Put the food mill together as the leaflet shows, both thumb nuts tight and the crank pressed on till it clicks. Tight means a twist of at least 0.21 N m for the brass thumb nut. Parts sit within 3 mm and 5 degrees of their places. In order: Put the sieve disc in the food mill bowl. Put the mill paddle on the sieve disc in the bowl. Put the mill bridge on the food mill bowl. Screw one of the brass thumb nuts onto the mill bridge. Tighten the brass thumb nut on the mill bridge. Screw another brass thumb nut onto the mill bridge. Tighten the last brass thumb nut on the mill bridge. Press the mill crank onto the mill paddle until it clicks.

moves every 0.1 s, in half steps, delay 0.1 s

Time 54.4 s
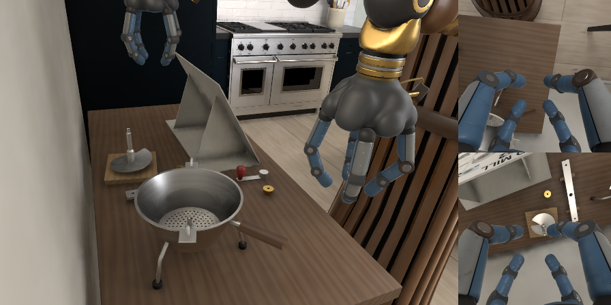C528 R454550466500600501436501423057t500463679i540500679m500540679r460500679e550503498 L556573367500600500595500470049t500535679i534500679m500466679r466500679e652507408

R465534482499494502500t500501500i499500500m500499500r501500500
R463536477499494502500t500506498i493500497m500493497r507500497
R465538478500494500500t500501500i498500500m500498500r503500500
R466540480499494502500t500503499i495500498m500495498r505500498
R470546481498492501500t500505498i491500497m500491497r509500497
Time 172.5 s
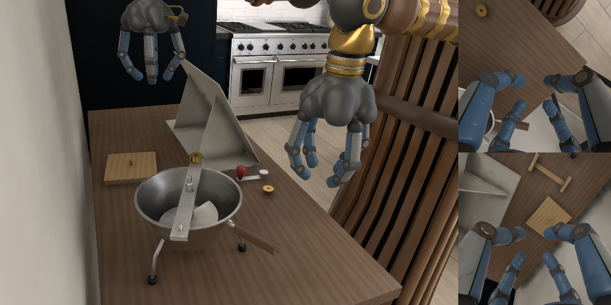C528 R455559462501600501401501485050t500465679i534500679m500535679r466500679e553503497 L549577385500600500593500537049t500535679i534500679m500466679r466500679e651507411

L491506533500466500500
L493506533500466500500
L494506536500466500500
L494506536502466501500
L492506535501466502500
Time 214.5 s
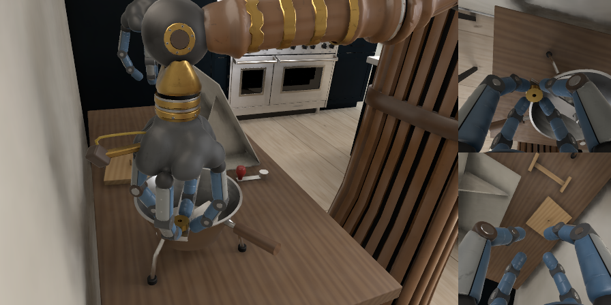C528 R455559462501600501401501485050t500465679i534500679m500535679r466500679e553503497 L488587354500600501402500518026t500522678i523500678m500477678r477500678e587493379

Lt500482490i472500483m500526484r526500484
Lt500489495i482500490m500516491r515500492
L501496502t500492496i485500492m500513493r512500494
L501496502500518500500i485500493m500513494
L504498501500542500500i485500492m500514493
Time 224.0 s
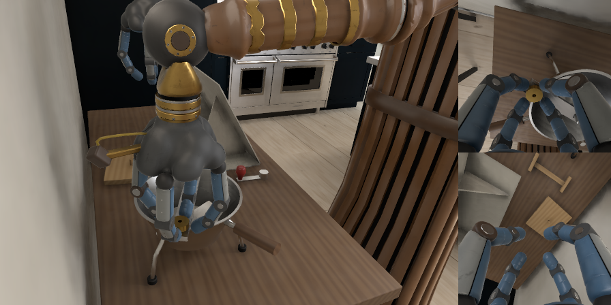C528 R455559462501600501401501485050t500465679i534500679m500535679r466500679e553503497 L488587354500600500402500518030t500523679i524500679m500474678r474500679e587493379

Lt500495500i494500500m500504500r504500500
Lt500500499i500500499m500504500r504500500
Lt500501499i500500499m501500500r505500500
Lt500495498i493500497m500504498r503500498
Lt500486494i480500491m500515492r514500492
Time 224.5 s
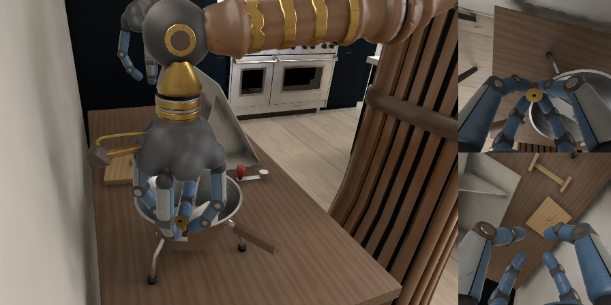C528 R455559462501600501401501485050t500465679i534500679m500535679r466500679e553503497 L488587354500600500402500518025t500522679i523500679m500477679r479500679e587493379

Lt500481491i473500486m500522488r521500487
L504498499500502500500t500481489i472500483m500524485r524500485
L506498502500518500500t500480488i470501481m501527483r526500483
L506496502500540500500t500478487i468502479m502529482r529500481
L506498502500566500500
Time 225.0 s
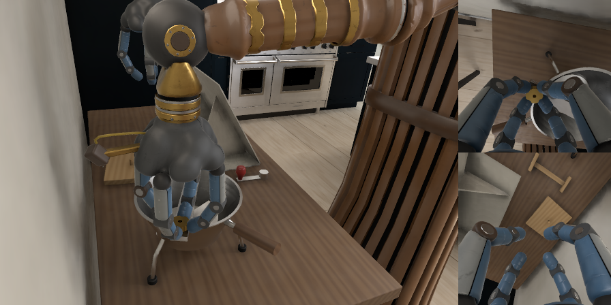C528 R455559462501600501401501485050t500465679i534500679m500535679r466500679e553503497 L488587354500600500405500532020t500519679i520497679m498479678r480502678e587493379

L506498502501586498500i468504479r529498481
L506498502501596498500i469504480m504528482
L504498501502598501500e492490477
L504498501500598500500
L506498502500596500500
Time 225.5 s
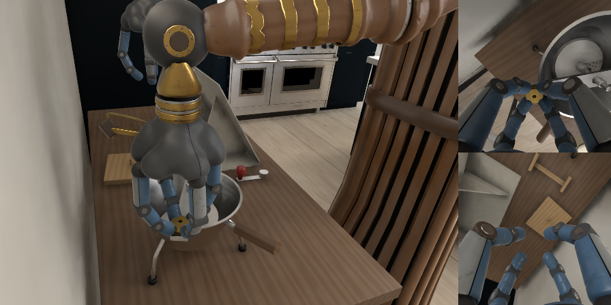C528 R455559462501600501401501485050t500465679i534500679m500535679r466500679e553503497 L487587354500600500464500593020t500519678i520498679m498479678r480501678e588492375

L504498499500596500500i469505480m505529482r529497481
L504498499501596498500
L504498499500596500500e490486476
L504498501500596500500
L504498501500596500500
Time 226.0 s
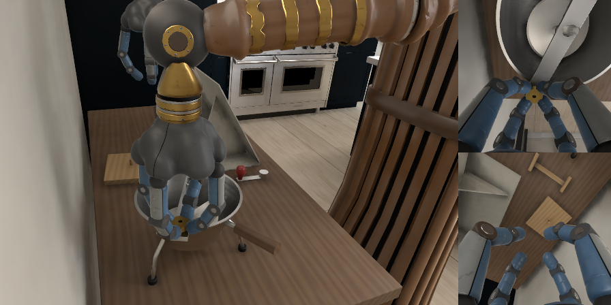C528 R455559462501600501401501485050t500465679i534500679m500535679r466500679e553503497 L487587354500600500552500585020t500519678i520498679m499479678r480500678e588491371

L504498499500596500500i469506480
L504498499500596500500t500481489i471510482m506526484r527496483
L504498501498596499500t500479487i469515480m507529482r529495481
L502498501498582499500m506529481e487486478
L502498501500564500500
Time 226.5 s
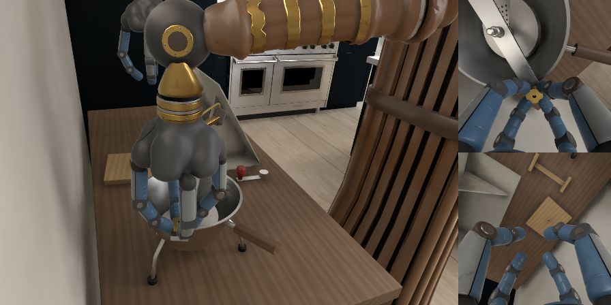C528 R455559462501600501401501485050t500465679i534500679m500535679r466500679e553503497 L487587354499600500599501516020t500519679i520499679m499479678r480500678e589490366

L502498501500538500500i469508480
Lt500480488i471507482m505527483r528497482
Lt500484491i476507486m505522487r522497487
Lt500481489i473507484m505525485r525497484
Lt500479487i471506481m505528482r528498482
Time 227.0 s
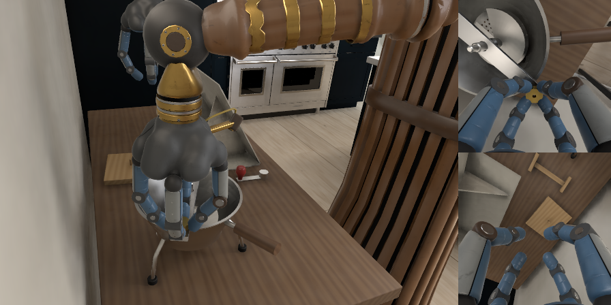C528 R455559462501600501401501485050t500465679i534500679m500535679r466500679e553503497 L487587354500600500600500499021t500519679i520500679m500479678r480500678e589489365

Lt500478487i469506480m504529481r529498481
L501498502500504500500
L501498502500516500500
L501498502498526499500
L501498502498528501500
L501498502499528502500
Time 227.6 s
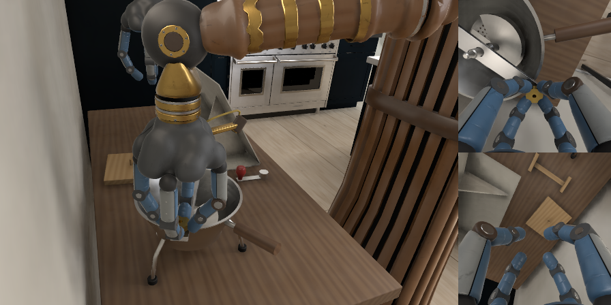C528 R455559462501600501401501485050t500465679i534500679m500535679r466500679e553503497 L487587355500600500599500484020t500519679i520500679m500479678r480500678e588488364

L502498501500528500500
L500498500500528500500
L500498500499528502500t500479487i471506482m504527483r528498482
L500498500499528502500
L500498500498528501500t500478487i470506481m504528482r529497481
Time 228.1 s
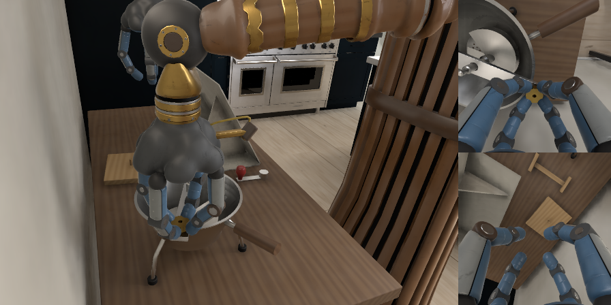C528 R455558462501600501401501485050t500465679i534500679m500535679r466500679e553503497 L487587355500600501591500459020t500519679i520500679m500479678r480500678e588488363

L500498500498524501500
hold
L500498500500504500500
hold
hold
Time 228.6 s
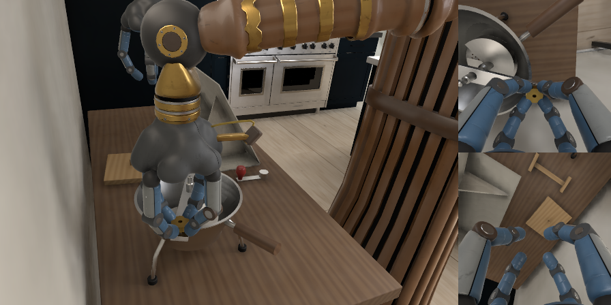C528 R455559462501600501401501485050t500465679i534500679m500535679r466500679e553503497 L487587355501600501586500449020t500519679i520500679m500479678r480500678e587487362

L501496502499512502500
L503496503499524502500
L503496503499528502500
L501498502499528502500
L500498500499528502500
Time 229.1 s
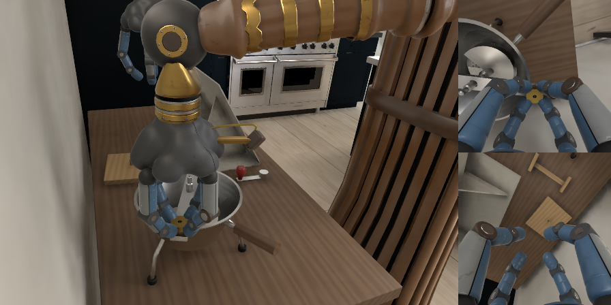C528 R455559462501600501401501485050t500465679i534500679m500535679r466500679e553503497 L487587355500600500575500434021t500520679i519500679m498479678r479501678e588487361

L502496501499528502500e491488487
L502496501499530502500
L502496499501530502500t499477486i472507482m507528482r531497480
L502496499501530502500
L502496501500526500500
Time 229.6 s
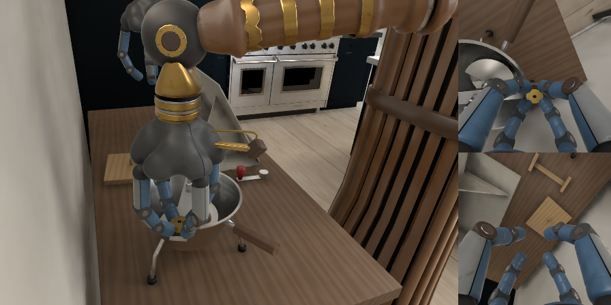C528 R455559462501600501401501485050t500465679i534500679m500535679r466500679e553503497 L487587355500600500555500417021t500520679i519500679m498479678r479501678e588486359

L502496501500516500500
L502496501501508502500
hold
hold
hold
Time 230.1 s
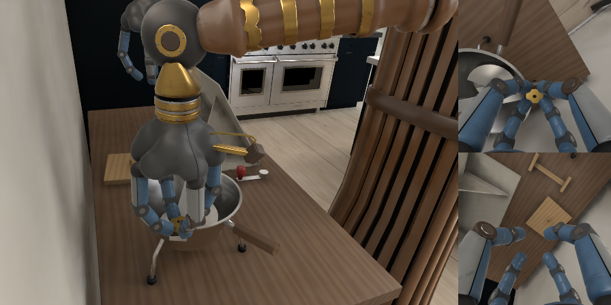C528 R455559462501600501401501485050t500465679i534500679m500535679r466500679e553503497 L487587355500600500549500413020t500519679i519500679m498479678r479502678e587485359

Lt499478486i471508481m508528481r530495479
L504494501
hold
hold
L502494501500508500500
L502494501500516500500
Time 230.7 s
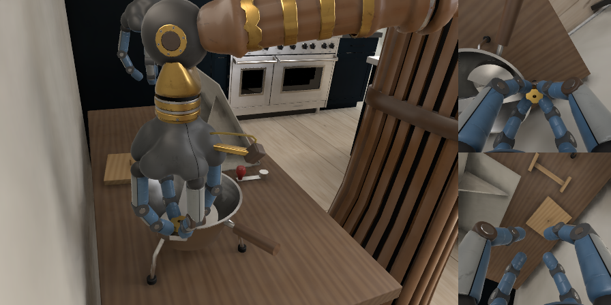C528 R455559462501600501401501485050t500465679i534500679m500535679r466500679e553503497 L487587355500600501548500412020t500519679i519500679m499479678r479501678e587485358

L502494501499520502500
L502494499499520502500t499478486i471509481r530494480
hold
L502494499500506500500
Lt499478487
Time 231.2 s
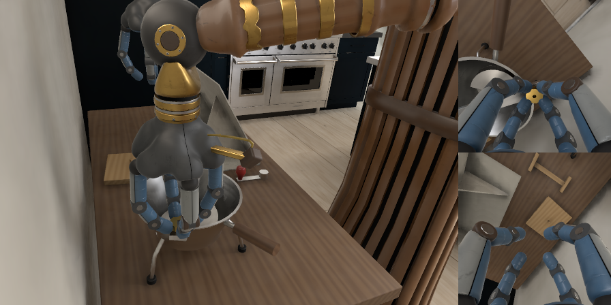C528 R455559462501600501401501485050t500465679i534500679m500535679r466500679e553503497 L487587355500600501537500407020t500519678i519500679m499479678r480501678e587485358

Lt499478486m508529481
Lt499478486
L504494501499510502500t499478486
L504494501499518502500t499478486
L504496499500520500500t499478486
L504496499500518500500t499478486i471506481
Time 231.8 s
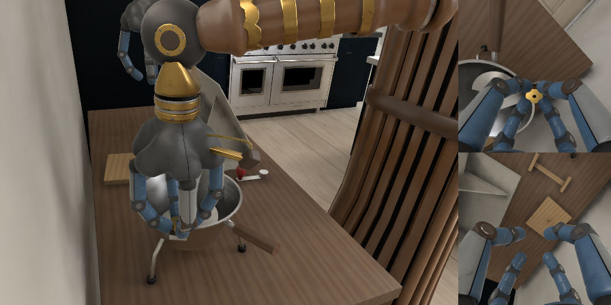C528 R455559462501600501401501485050t500465679i534500679m500535679r466500679e553503497 L487587355500600500530500405020t500519678i519502679m500479678r480500678e587484357

L506496502500512500500t499478486
Lt499478486
Lt499478487i471505482
Lt499478487m506529481
L504496501499504502500t499478487
L504496501499514502500t499478486
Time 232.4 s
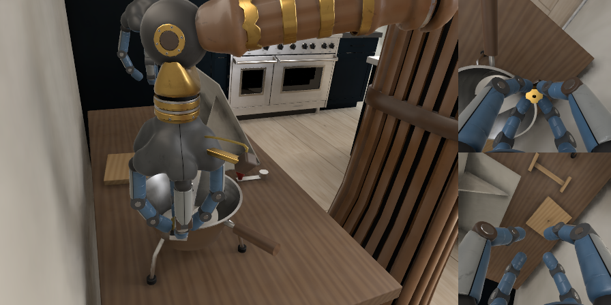C528 R455559462501600501401501485050t500465679i534500679m500535679r466500679e553503497 L487587355500600500524500403020t500519679i520502679m500479678r480500678e587484357

L504496501500524500500t499478486i471504481
L502496501500528500500t499478486
L502496501500526500500t499478487
L504496501500518500500t499478487
Lt499478487
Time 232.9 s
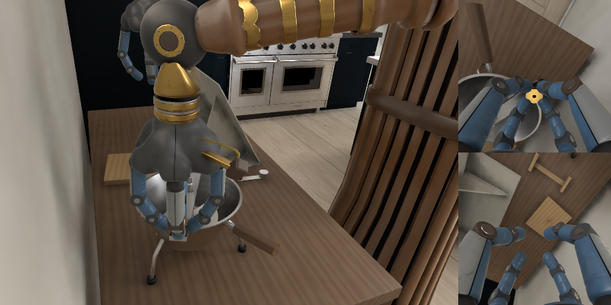C528 R455559462501600501401501485050t500465679i534500679m500535679r466500679e553503497 L487587354500600500504500400020t500519678i519501679m500479678r480501678e587483356

L504494501t499478487
Lt499478486i471505482
Lt499478487
Lt499478487
L504496501499506502500t499478487
L502496501499516502500t499478487i471504482
L504494501500522500500t499478486
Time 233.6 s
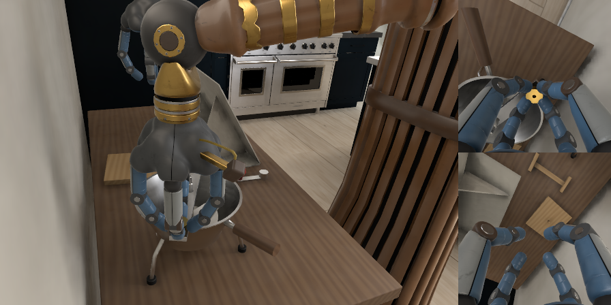C528 R455559462501600501401501485050t500465679i534500679m500535679r466500679e553503497 L487587354500600500499500400020t500519679i519500679m499479678r480501678e587483356

L504494501500524500500t498478486
L504496501500524500500t498478487m508529481
L501496502500524500500t498479487i471506482
L501496502501518502500t498479486m509529481r531493479
L503496503501510502500t498478487m510529481
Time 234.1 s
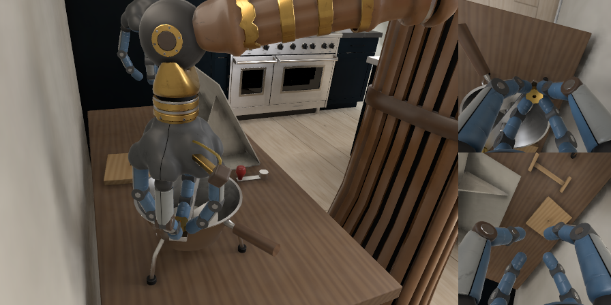C528 R455559462501600501401501485050t500465679i534500679m500535679r466500679e553503497 L487587354500600500480500402020t500518679i519499679m498479678r479502678e586483355

Lt498478487r531492480
Lt498479487i472507482
L504496501t498478486r531491479
Lt499489494i485504492m504516492r517496491
Lt500500501i499500500m500501500r501500500
Lt500501500i501500500m500499500r499500500
Lt500501499i502500499m501499499r499499499
Lt500501499i502501499m501498499r499499499
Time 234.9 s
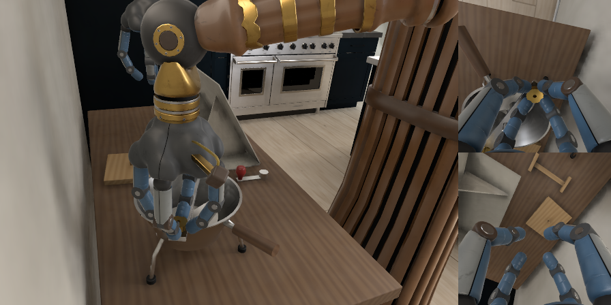C528 R455559462501600501401501485050t500465679i534500679m500535679r466500679e553503497 L487587354500600501479501402024t500521680i521499679m497477679r477503679e587483354

Lt500502499i503500500m501498500r499499499
Lt500509499i509501500m502491500r492498499
Lt500512500i511501500m502490501r489498500
Lt500508500m502493501r491498501
Lr497499501
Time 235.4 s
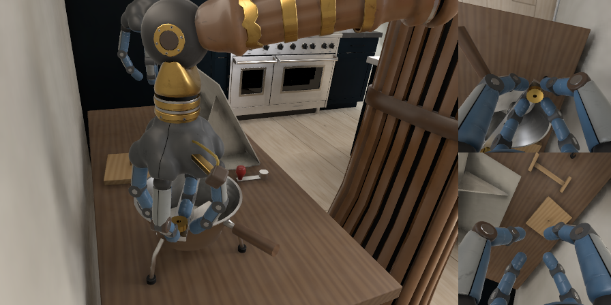C528 R455559462501600501401501485050t500465679i534500679m500535679r466500679e553503497 L487587355500600501478501402044t500531679i530500678m499468678r468501678e587483354

L502492501
L502480501
L502470501
L502464501e496490484
L502464501
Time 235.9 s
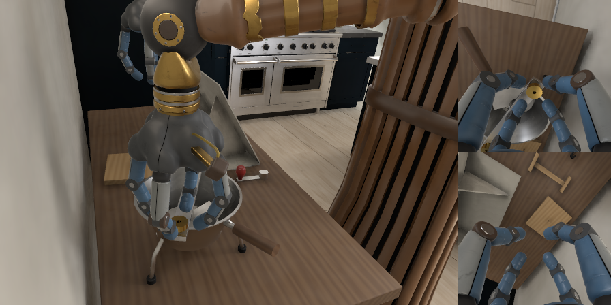C528 R455559462501600501401501485050t500465679i534500679m500535679r466500679e553503497 L487583355499600501478501402046t500532678i533500679m500467679r467500679e588482352

L502466501
L503476503
hold
hold
hold
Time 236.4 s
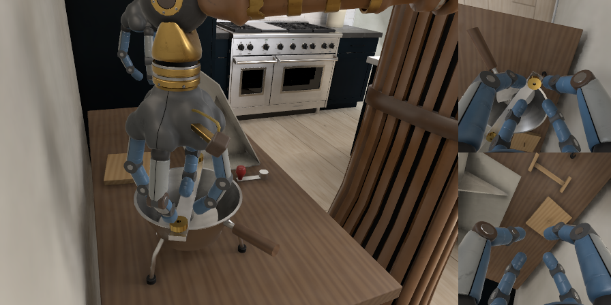C528 R455559462501600501401501485050t500465679i534500679m500535679r466500679e553503497 L487577354499600501478501402046t500532678i533500679m500467679r467500679e589482351

hold
hold
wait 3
L512498518500494500500
L520496534500488500500
L525496544500484500500
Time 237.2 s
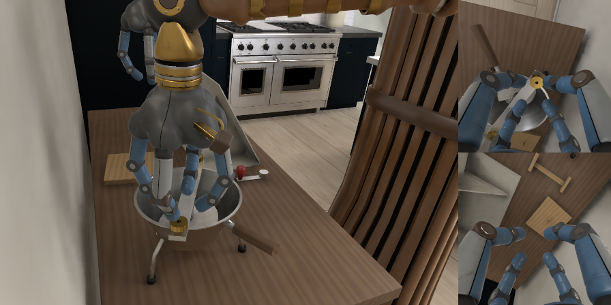C528 R455559462501600501401501485050t500465679i534500679m500535679r466500679e553503497 L489577358499600501483501402046t500532678i533500679m500467679r467500679e592484352

L526496549501482498500
L529498553501480498500
L531498554501478498500
L532496558500476500500
L533494563502476501500
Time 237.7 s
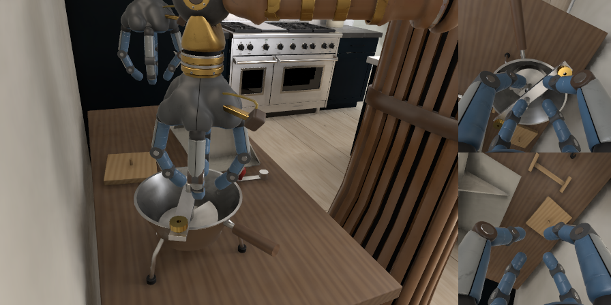C528 R455559462501600501401501485050t500465679i534500679m500535679r466500679e553503497 L496576372500600501503501400046t500532678i533500679m500467679r467500679e599491359

L535496568502474499500
L537496568501472498500
L541498571501472498500
L542498574502472499500
L544502574502472499500e531524546
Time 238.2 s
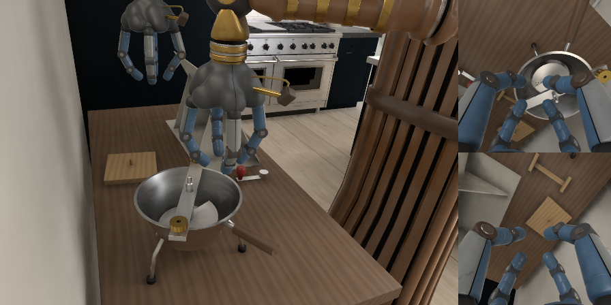C528 R455559462501600501401501485050t500465679i534500679m500535679r466500679e553503497 L505575392500600503529503404046t500532678i533500679m500467679r467500679e609499372

L546508573501470498500e532522548
L547518571501470498500
L545524570501470498500
L543528570501470498500
L544528568500468500500
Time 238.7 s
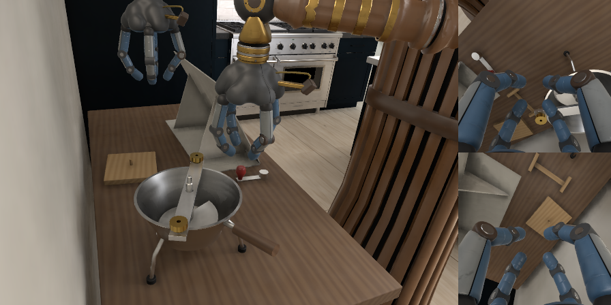C528 R455559462501600501401501485050t500465679i534500679m500535679r466500679e553503497 L516580412500600504555504417046t500532678i533500679m500467679r467500679e619506389

L544530566502468501500
L544530566502470501500
L544530566500472500500
L543530563501472498500
L536536559501472498500
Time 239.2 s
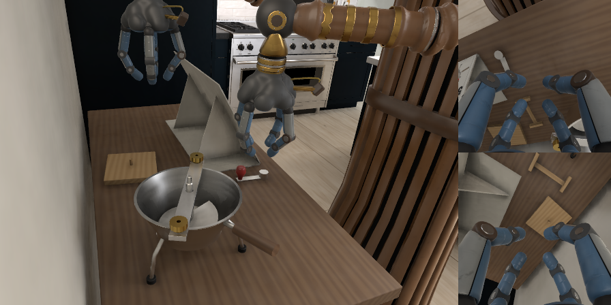C528 R455559463501600500401501485050t500465679i534500679m500535679r466500679e553503497 L527589430499600506577504436046t500532678i533500679m500467679r467500679e631508412

L530542556500472500500e519496545
L526546551500474500500e513496537
L521548545500480500500
L516550540499488502500
L515548537
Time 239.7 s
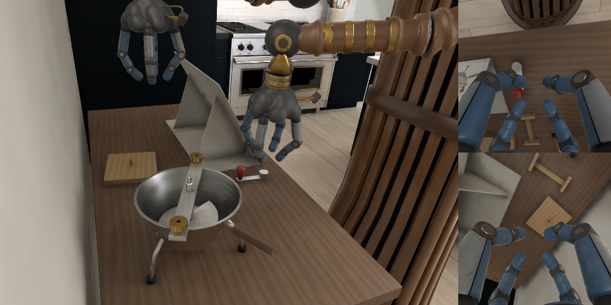C528 R455559463501600500401501485050t500465679i534500679m500535679r466500679e553503497 L532602444498600505588504453046t500532678i533500679m500467679r467500679e633507419

L513544535502500501500e486500492
L511540530e486498506
L509536527e490496522
L508530525
L506516514
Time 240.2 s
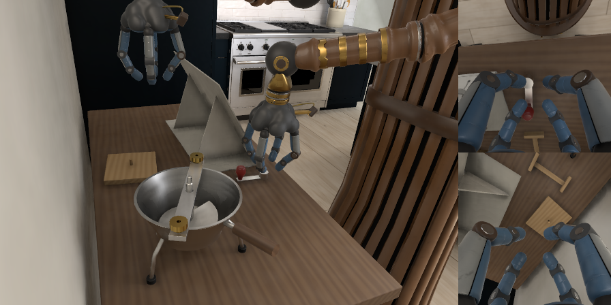C528 R455559462501600501401501485050t500465679i534500679m500535679r466500679e553503497 L534613452499600506588504454046t500532678i533500679m500467679r467500679e630506422

hold
L504498499
R503498497
hold
hold
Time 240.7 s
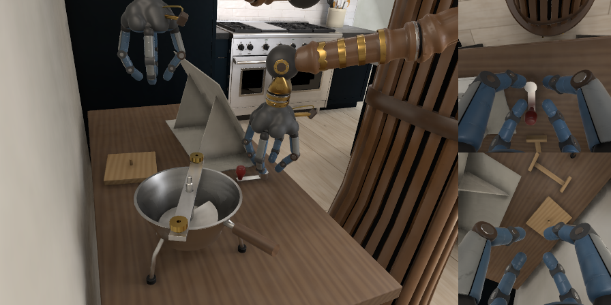C528 R455559462501600501401501485050t500465679i534500679m500535679r466500679e553503497 L534614453498600506588504453046t500532678i533500679m500467679r467500679e630506423

L502498499
hold
L505498497
hold
hold
hold
